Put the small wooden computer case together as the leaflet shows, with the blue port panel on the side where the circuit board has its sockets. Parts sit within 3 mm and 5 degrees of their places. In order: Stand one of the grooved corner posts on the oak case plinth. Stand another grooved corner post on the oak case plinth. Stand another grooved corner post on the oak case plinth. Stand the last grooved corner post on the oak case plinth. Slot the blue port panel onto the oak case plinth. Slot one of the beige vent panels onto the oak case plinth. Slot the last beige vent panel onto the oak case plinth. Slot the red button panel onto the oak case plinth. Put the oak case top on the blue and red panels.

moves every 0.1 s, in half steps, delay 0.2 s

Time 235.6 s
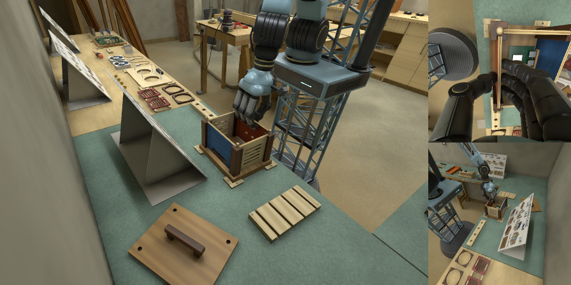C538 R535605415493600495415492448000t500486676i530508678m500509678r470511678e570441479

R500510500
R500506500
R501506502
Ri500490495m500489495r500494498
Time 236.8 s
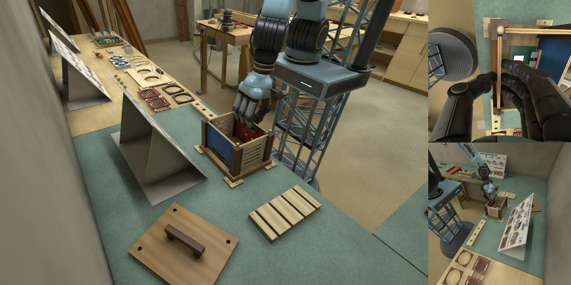C538 R535607416493600495415491448003t500484676i530510678m500511678r470512678e569442477

R500488500t500495500i500505500m500505500r500505500
R500476500t500491500i500511500m500510500r500508500
R501464502t500489500i500513500m500512500r500511500
R500456500t500491500i500512500m500511500r500510500
R498452501t500495500
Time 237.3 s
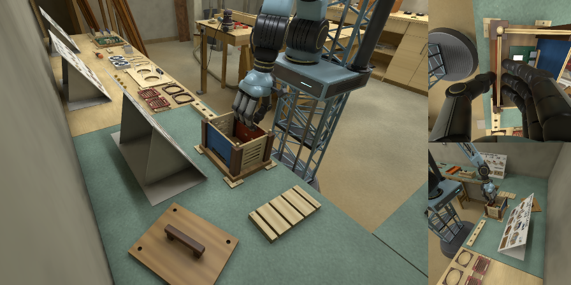C538 R535604416493600495415491448013t500480676i530515678m500515678r470516678e570441478

R498456501
R500464500
R502474499
R502486499
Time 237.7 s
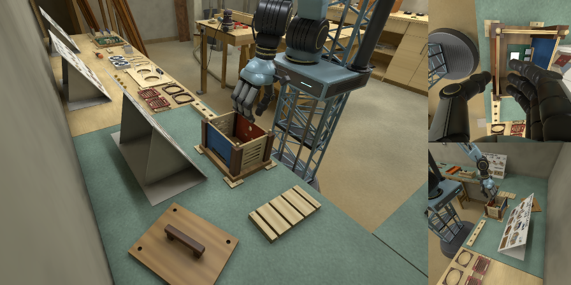C538 R535595416493600495415491448031t500471676i530526678m500526678r470526678e575438485

R500496500
hold
hold
R494498484
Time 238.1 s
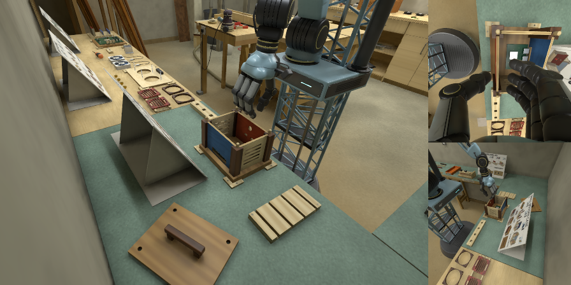C538 R535592416493600495415491448032t500471676i530527678m500526678r470526678e577437487

R490498464500498500500
R483502441502494499500
R480502425500492500500
R475502413500490500500
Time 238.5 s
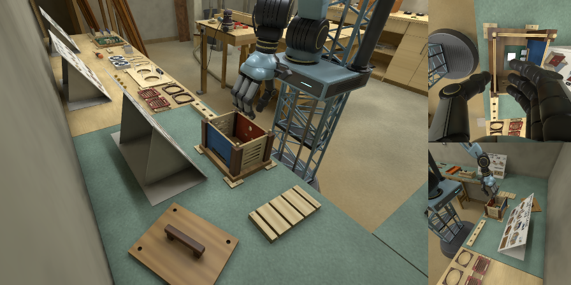C538 R534591412493600495415491447032t500471676i530527678m500526678r470526678e576438485

R474502409500488500500
R474500409500486500500
R475498408499486498500
R477498409497486500500
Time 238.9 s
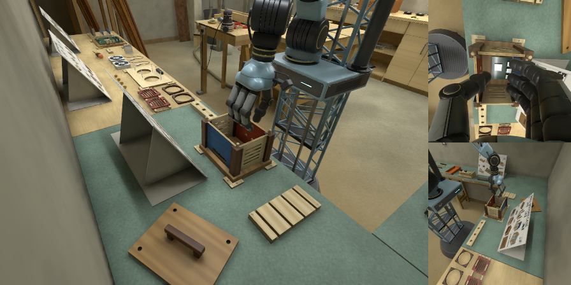C538 R529592396494600496419492441032t500471676i530527678m500526678r470526678e568443475

R475500408498486501500
R475500408500484500500
R474498409500484500500e460542450
R469502413498484501500
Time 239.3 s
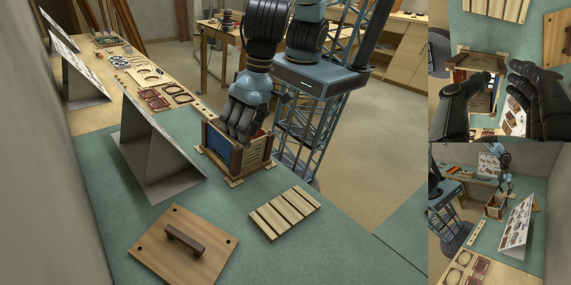C538 R524592377495600495426493434032t500471676i530527678m500526678r470526678e560450463

R465506417498484501500
R459512419500484500500
R449518423500486500500
R441522429498486501500
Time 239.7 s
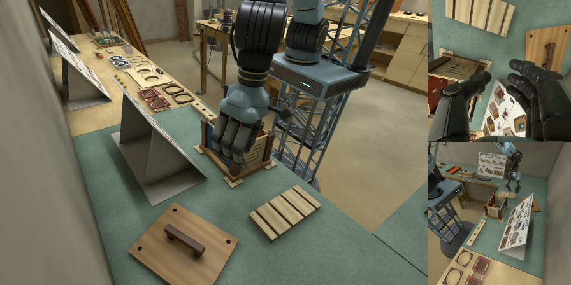C538 R518592358495600495434493425032t500471676i530527678m500526678r470526678e552459453

R439524433498488501500
R438524437498488501500
R435526437497490500500
R434526436497492500500
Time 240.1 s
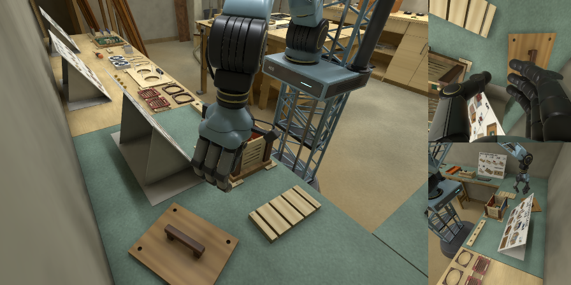C538 R507596343496600496442494419032t500471676i530527678m500526678r470526678e544472442

R435528434498494501500
R443542438
R451554447
R468564467
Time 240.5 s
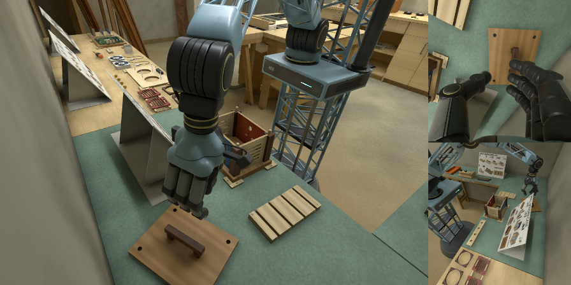C538 R493602330497600495447494416032t500471676i530527678m500526678r470526678e535488432

R486566483
R498558494
R502548499
R503538500
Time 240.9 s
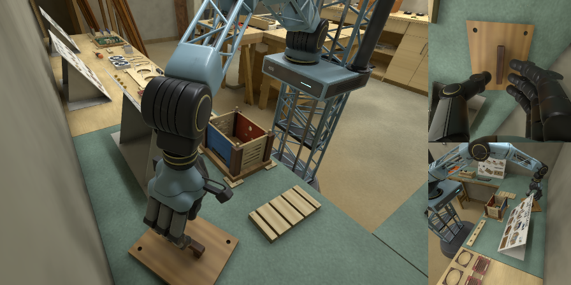C538 R486614322497600495447494415032t500471676i530527678m500526678r470526678e532502424

R503532500
R500522500
R497516500
R499510498
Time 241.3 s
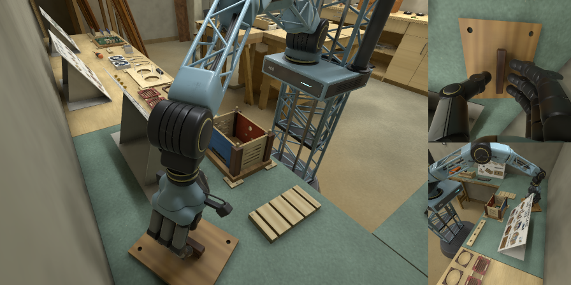C538 R486623322496600495447494415032t500471676i530527678m500526678r470526678e531506422

R499508498
R500504500
hold
hold
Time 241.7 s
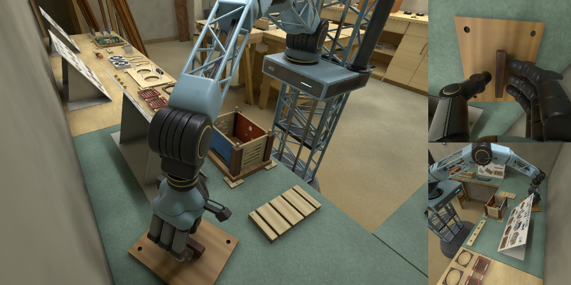C538 R486625322496600495447494415032t500471676i530527678m500526678r470526678e531508422

hold
R500500500t500504500i500496500m500496500r500497500
R500502500t500505500i500495500m500494500r500495500
Rt500505500i500495500r500495500
Rt500505500i500495500m500494500r500495500
